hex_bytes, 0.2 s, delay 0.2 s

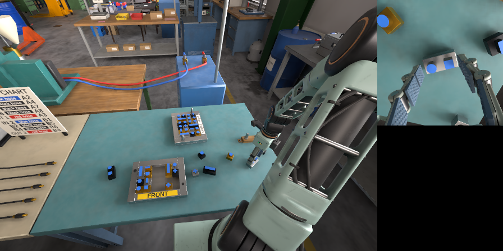R 329 646 403, -1 100 -1, 78 1 63, 63. Base. Camera 702, 0 72 69, 100 0 0

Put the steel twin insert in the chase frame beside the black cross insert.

7FC8018098008008008A5800800800
